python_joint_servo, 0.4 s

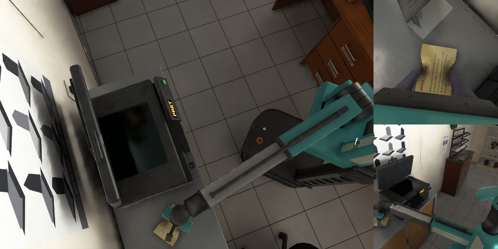R joints -56 92 336 6 -79 -24, 535 776 15, 4 24 -97, 99 -17 0, 90. Torso joints 680. Camera 533 646 1371, 10 -23 -97, -91 -42 0
arm.servo_j([-0.983, 1.598, 0.336, 0.101, -1.374, -0.426])
arm.gripper.move(0.090)
torso.move(0.680)

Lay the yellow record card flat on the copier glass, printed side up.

arm.servo_j([-0.983, 1.593, 0.335, 0.102, -1.367, -0.426])
arm.gripper.move(0.084)
